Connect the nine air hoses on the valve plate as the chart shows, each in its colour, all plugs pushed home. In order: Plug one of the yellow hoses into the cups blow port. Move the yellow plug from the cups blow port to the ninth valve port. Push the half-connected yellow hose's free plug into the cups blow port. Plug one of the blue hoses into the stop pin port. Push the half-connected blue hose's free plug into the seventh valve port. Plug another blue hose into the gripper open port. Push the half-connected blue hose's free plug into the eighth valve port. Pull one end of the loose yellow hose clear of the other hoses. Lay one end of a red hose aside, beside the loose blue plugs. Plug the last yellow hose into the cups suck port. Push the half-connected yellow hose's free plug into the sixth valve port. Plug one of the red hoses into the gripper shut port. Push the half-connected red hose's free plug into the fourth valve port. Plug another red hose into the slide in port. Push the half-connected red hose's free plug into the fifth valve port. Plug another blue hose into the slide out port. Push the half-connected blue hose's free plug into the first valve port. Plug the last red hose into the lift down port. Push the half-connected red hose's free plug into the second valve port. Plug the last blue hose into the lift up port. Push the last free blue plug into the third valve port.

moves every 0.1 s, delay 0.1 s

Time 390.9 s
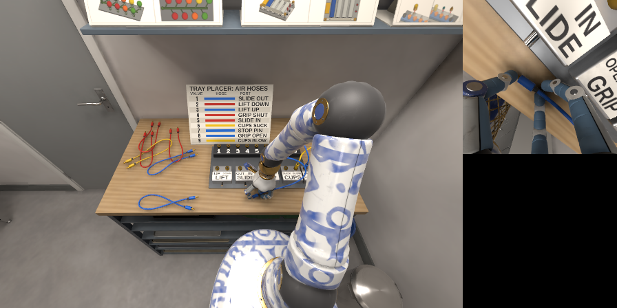C550 R531677348497600500595502532029t500453646i509505647m490505647e544544310 E500550

hold
Rt500501501
R501501500
R500500500500500501500t500500499
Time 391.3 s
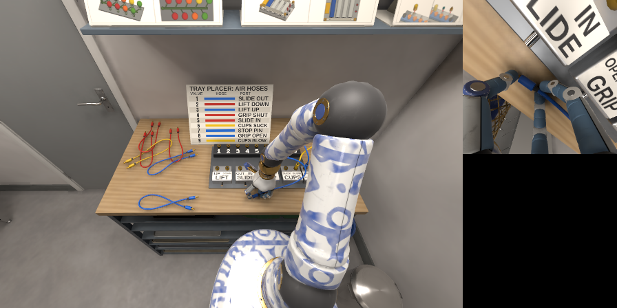C550 R531677348497600500595503532026t500454648i508504647m492504647e545544310 E500550

R502500500497499507500t500499498
R504500500495498515500t500499497
R505499501494499519500t500499499
R504498502494500520500
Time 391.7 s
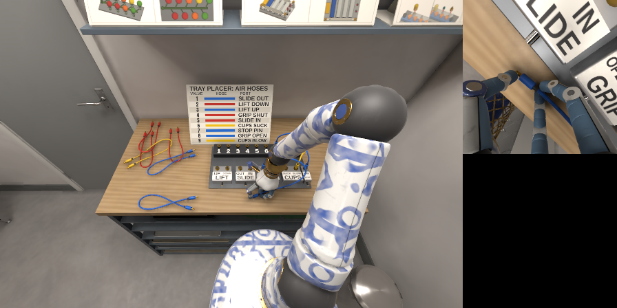C550 R531677348480598494592521533027t500453645i508504647m493504647e559547310 E500550

R503499502494502521500t500500501
R504500501494503521500t500500501
R504500501494504521500
R503500501494504521500i499501499
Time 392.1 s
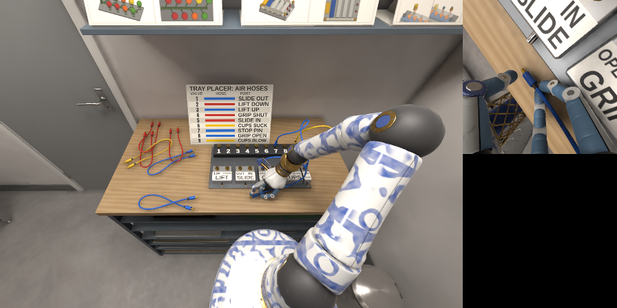C550 R532677349453587487583549527026t500453646i507502647m493504647e579557310 E500550

R503501502494504521500i499503499
R504502502494503520500i500505499e539537496
R503501502496502513500i502507500m501500499
R502501503i503508501
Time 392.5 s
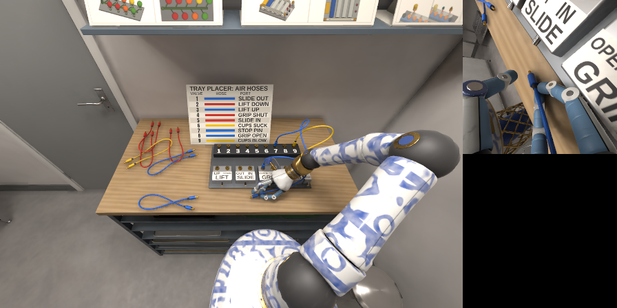C550 R532677348432572484569570520025t500453646i504502645m492504648e593569308 E500550

Ri505508503
Ri508508504
Ri509506504
Ri509505504
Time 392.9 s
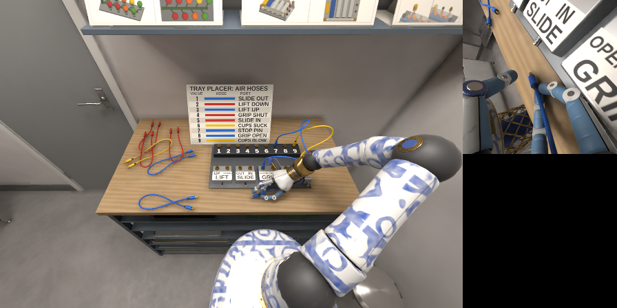C550 R533676348432571485569570520027t500453646i505505646m491504647e594570308 E500550

Ri510504504
R501501502499499499500i510503504
R501500498500499496500
R500500495500500494500i504501501
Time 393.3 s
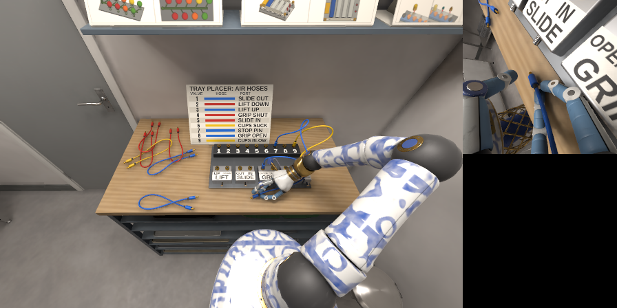C550 R533677348434573485571568520029t500453646i511505649m493504647e592568308 E500550

hold
Ri499500500
hold
hold
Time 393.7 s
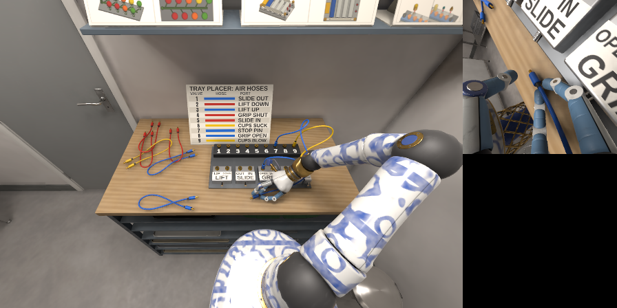C550 R533677347436575485573566520030t500453646i513506649m493504647e591566307 E500550

hold
hold
Rt500502500
Rt500508502
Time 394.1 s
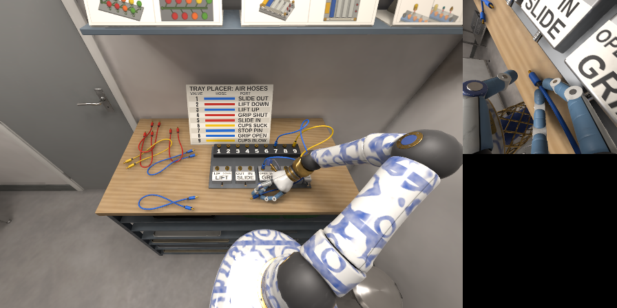C550 R533677347436575485573566520030t500453646i513506649m493504647e591566307 E500550

Rt500506502
Rt500507502
Rt500509501
Rt500510500
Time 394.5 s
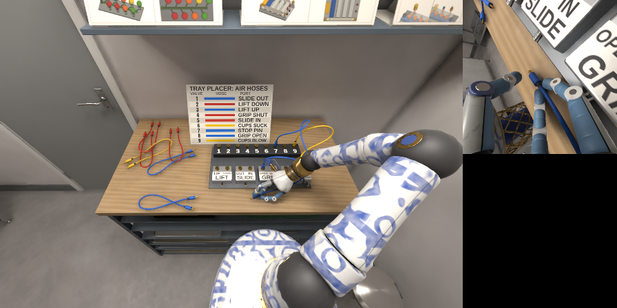C550 R533677347436575485573566520024t500462649i513506649m493504647e591566307 E500550

Rt500511499
Rt500511499
Rt500511499
Rt500509499
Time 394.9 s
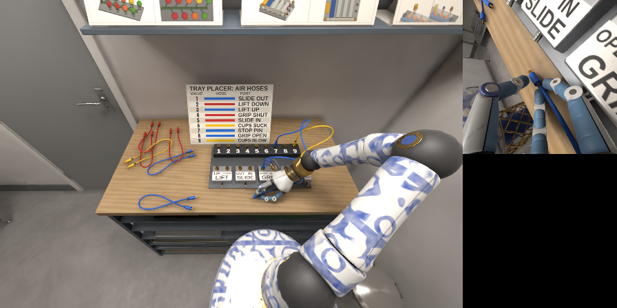C550 R533677347436575485573566520015t500476648i513506649m493504647e591566308 E500550

Rt500505499
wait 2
Rt500507500
hold
Rt500507500
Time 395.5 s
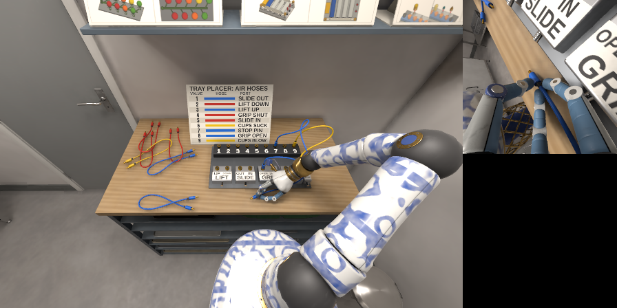C550 R533677347436575485573566520010t500484647i513506649m493504647e591566308 E500550

Rt500505499
Rt500506498i501500500
Rt500507497i502500500
Ri503500501
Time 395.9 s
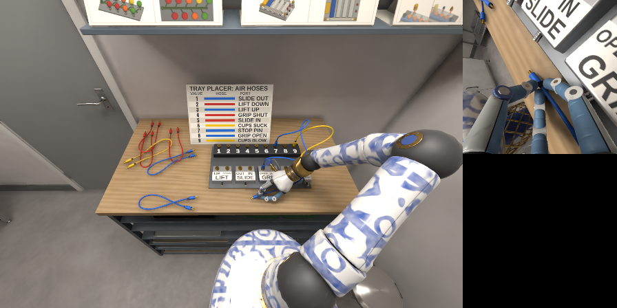C550 R533677347436575485573566520007t500490646i514507650m493504647e591566307 E500550

Rt500502499i503501501
Rt500498501
Rt500497501
Rt500497501i503501501
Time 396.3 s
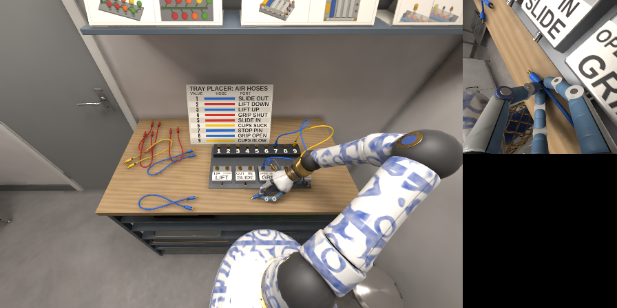C550 R533677347436575485573566520007t500491646i516507650m493504647e591566307 E500550

Rt500498501
Rt500498501i504502501
Rt500499500
Ri504502501
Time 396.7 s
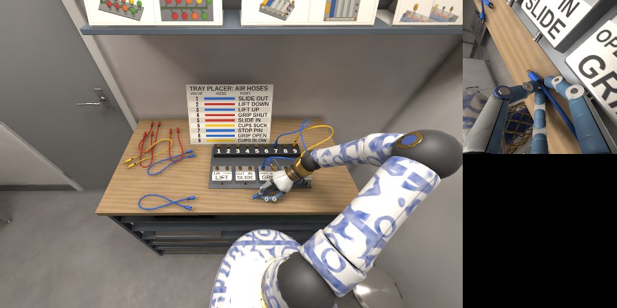C550 R533677347436575485573566520010t500488647i517507651m493504647e591566307 E500550

Ri495500498
R500500500i493500497
hold
hold
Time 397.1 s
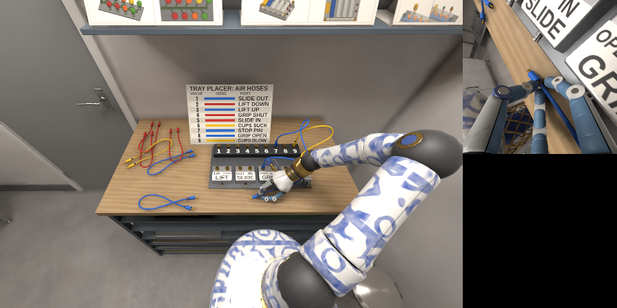C550 R533677347436575485573566520008t500488646i514507649m493504647e591566307 E500550

Ri497500499
Ri496500498
hold
Rt500501501i495500498
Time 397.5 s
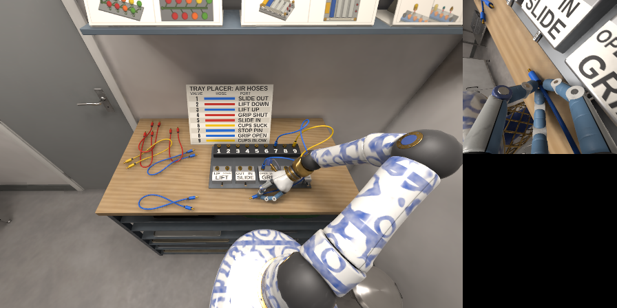C550 R533677347436575485573566520007t500488646i512507648m493504647e591566307 E500550

hold
Ri495500498
hold
Rt500500499i495499497
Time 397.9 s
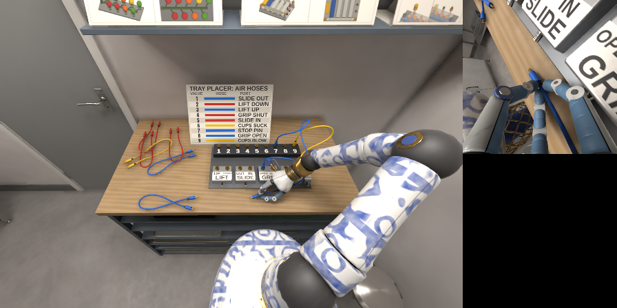C550 R533677347436575485573566520006t500489647i511508648m492504647e591566307 E500550

hold
Rt500499498
Rt500499498
hold
